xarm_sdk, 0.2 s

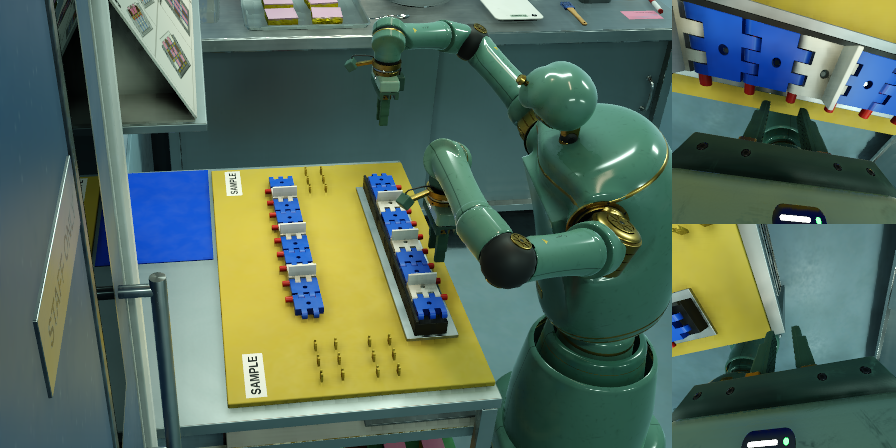R 517 -340 117, 1 1 -100, 10 -99 -1, 22. L 445 138 62, 0 0 -100, 10 -99 0, 38. Base. Camera 753 1572 1083, -6 -83 -56, -100 5 4
right.set_servo_cartesian([517.3, -340.3, 116.9, -179.7, -0.6, 5.9])
right.set_gripper_position(174)
left.set_servo_cartesian([445.2, 138.1, 61.5, 180.0, 0.0, 5.9])
left.set_gripper_position(296)
base.move(0.0, 0.0, 0.0)

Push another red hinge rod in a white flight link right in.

right.set_servo_cartesian([517.4, -340.7, 116.6, -179.7, -0.6, 5.9])
left.set_servo_cartesian([447.8, 113.0, 61.0, 179.9, 0.1, 6.0])
